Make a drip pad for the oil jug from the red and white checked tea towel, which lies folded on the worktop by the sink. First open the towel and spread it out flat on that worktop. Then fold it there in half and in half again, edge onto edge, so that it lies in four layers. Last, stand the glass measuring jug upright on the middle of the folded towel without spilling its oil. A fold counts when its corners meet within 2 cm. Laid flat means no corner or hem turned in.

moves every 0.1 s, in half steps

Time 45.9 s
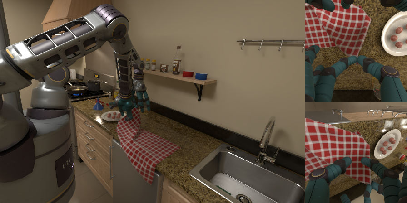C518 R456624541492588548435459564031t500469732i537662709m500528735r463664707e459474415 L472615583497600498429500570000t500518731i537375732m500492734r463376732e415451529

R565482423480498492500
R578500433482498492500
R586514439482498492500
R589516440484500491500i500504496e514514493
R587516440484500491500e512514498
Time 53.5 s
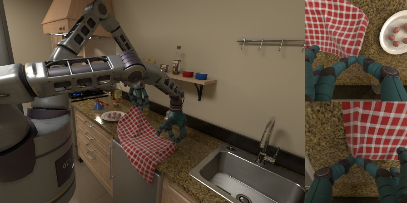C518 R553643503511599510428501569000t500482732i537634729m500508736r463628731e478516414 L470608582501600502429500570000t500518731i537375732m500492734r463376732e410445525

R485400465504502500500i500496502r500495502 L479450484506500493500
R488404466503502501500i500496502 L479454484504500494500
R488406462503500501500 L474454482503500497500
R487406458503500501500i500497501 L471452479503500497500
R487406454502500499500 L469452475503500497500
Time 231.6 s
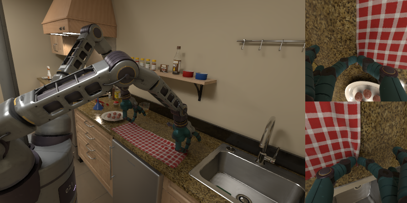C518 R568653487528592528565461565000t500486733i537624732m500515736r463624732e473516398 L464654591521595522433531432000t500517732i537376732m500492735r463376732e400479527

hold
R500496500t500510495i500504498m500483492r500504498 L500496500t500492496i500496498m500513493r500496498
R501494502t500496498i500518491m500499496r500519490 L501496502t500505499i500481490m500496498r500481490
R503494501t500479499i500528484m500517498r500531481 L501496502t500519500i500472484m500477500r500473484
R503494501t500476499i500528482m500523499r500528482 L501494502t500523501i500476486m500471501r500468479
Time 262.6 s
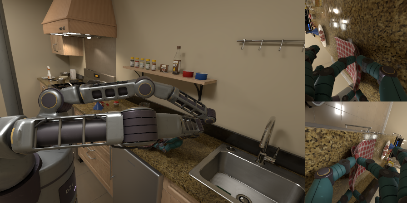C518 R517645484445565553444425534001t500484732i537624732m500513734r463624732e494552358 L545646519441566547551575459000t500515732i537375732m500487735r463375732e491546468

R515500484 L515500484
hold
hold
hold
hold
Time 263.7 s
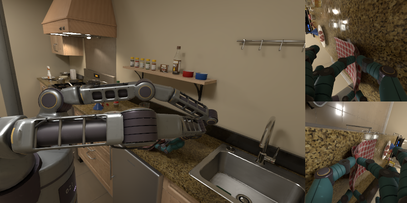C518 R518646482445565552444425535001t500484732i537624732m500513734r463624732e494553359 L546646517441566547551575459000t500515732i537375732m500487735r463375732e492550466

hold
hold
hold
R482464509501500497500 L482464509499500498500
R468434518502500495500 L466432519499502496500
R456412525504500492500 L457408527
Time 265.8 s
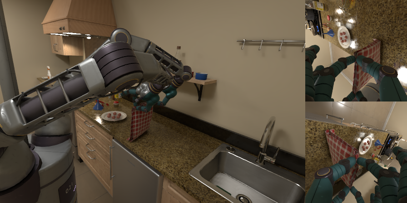C518 R480589513456569557434432532001t500484732i537624732m500513734r463624732e478509362 L508589548446572545556570455000t500515732i537375732m500487735r463375732e453485484

R442448545 L439446548e458474530
R438448546505500496500 L439448548501498502500
R438452546505500496500 L437452549500496500500
R436456545505498496500 L437456549
R434466548 L434464552
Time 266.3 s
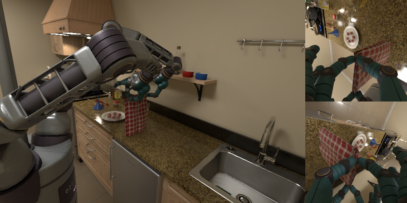C518 R465578525457570558432433530001t500484732i537624732m500513734r463624732e472501369 L493578561446572543557569455000t500515732i537375732m500487735r463375732e439477491

R432476553 L430474553
R431486555 L429486556
R429492556 L429492556
R432496553 L432494553
R435498549 L435494549
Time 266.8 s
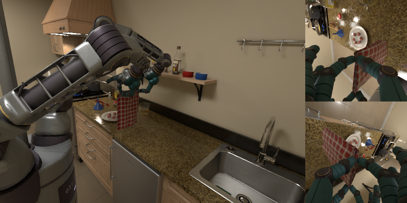C518 R448575540457570558431433529001t500484732i537624732m500513734r463624732e467498381 L476575576446572543557569456000t500515732i537375732m500487735r463375732e427472496

R444498540 L445496542
R456498531 L456496531
R474498516 L474496516
R491496503
hold
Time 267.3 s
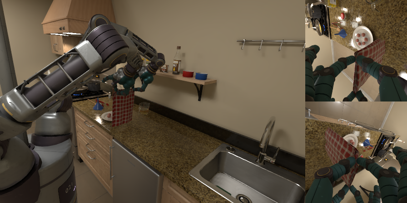C518 R439575547457569558431433529001t500484732i537624732m500513734r463624732e464497387 L467576583446572543557569456000t500515732i537375732m500487735r463375732e422470498

L500494496
hold
hold
R495496498
R495496498
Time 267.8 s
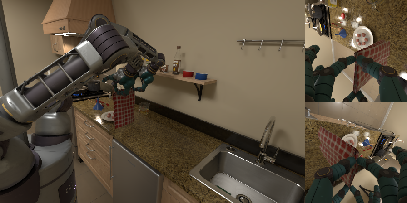C518 R440575547457569558431433529001t500484732i537624732m500513734r463624732e464497387 L467575583445572543557570456000t500515732i537375732m500487735r463375732e422470498

L498496494
hold
hold
hold
hold
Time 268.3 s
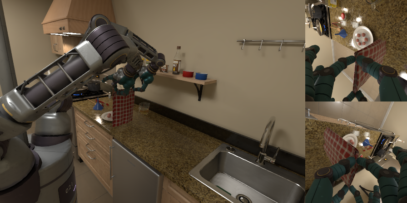C518 R439575547457569558432433529001t500484732i537624732m500513734r463624732e464497387 L467575583445572543557570456000t500515732i537375732m500487735r463375732e422470498

R509512490 L509512490
R520528484 L519528482498500501500
R532536476 L529534474
R535530472501500502500 L533528473
R533522469 L533522469502500499500
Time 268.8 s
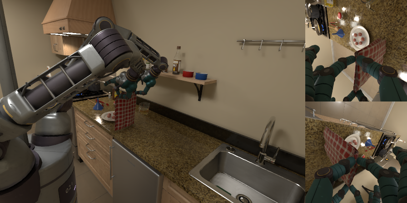C518 R445582544457569559432433529001t500484732i537624732m500513734r463624732e468501384 L473582579445572542556570455000t500515732i537375732m500487735r463375732e428473497

R531518467499500503500 L533518467502500499500
R533514469499498503500 L533516467
R537514467 L534514466501500502500
R537512467499500503500 L536512465
R537510467 L538510465500502500500
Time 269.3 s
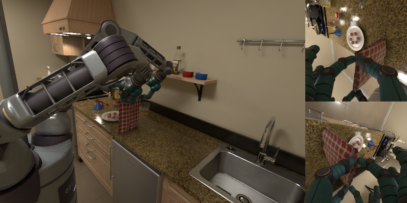C518 R454587536455568558433432528001t500484732i537624732m500513734r463624732e473505378 L482587571444570543556571457000t500515732i537375732m500487735r463375732e437477494

R536508465497502503500 L536506465
R534508466 L536506465502502499500
R535508468 L538506465
R537508467499500503500 L537508463501502502500
R538508465 L538508465
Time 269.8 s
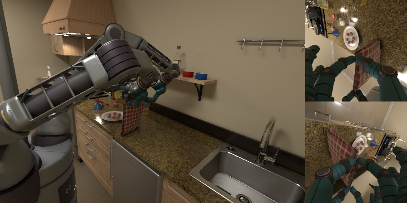C518 R464589528455568558435431530001t500484732i537624732m500513734r463624732e476508372 L492589563444570544555572457000t500515732i537375732m500487735r463375732e445481490

R536508465497500503500 L536508465500502500500
R535508468 L536510465e534526494
R535510468 L534510466
R535512468498500501500 L535512468
R536514465 L537512467
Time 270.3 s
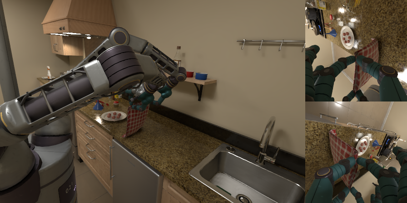C518 R474593520453568557436430531001t500484732i537624732m500513734r463624732e479512367 L502593555444570545554572456000t500515732i537375732m500487735r463375732e452486487

R537512467498500501500 L536514465
R535512468 L533512467
R522506479 L520506480
hold
L496496500
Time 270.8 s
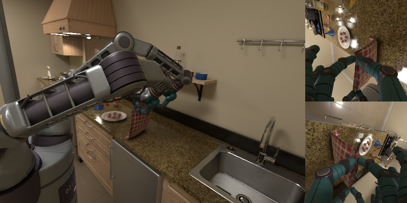C518 R481596514453568557436430531001t500484732i537624732m500513734r463624732e481515364 L509596549444569545554572456000t500515732i537375732m500487735r463375732e458490485

hold
hold
L499496496
L499496496
hold
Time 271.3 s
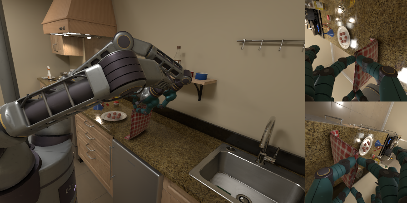C518 R481596514453568556436430532001t500484732i537624732m500513734r463624732e481515364 L509596549444570545554572456000t500515732i537375732m500487735r463375732e458490485

hold
hold
hold
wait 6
R515512484498500501500 L515512484
R533528469 L533528469
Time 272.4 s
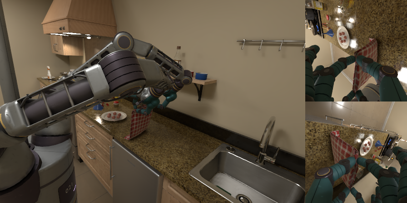C518 R482597513453569555436430533001t500484732i537624732m500513734r463624732e481515364 L511598547444570544555571456000t500515732i537375732m500487735r463375732e459490484

R548540457497502503500 L546540457
R548540457 L546540457
R543538461496500501500 L543538461
R539536462 L539538462499502496500
R539536462496500501500 L539538462
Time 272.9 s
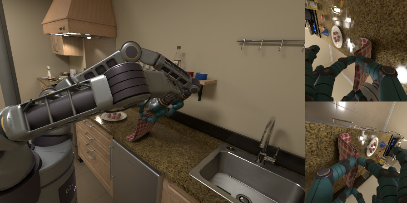C518 R494608503452569554437430534001t500484732i537624732m500513734r463624732e485522360 L522609538444570544554571456000t500515732i537375732m500487735r463375732e469501479

R541538461496502501500 L541538461
R545540460496502500500 L544540458
R543542461495500498500 L543540461499500496500
R542540463495500498500 L542540463
R540540464493500498500 L539540467498502494500
